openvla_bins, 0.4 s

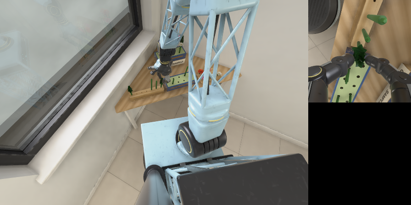R 57 -172 884, -2 40 92, -57 -76 32, 19, tips 0 -22 176, 30 124 157, 0 21 178, -30 122 160. Camera 1666, 0 -43 -90

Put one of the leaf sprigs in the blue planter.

128 126 125 128 128 128 0 128 150 117 128 120 135 128 96 109 128 118 136
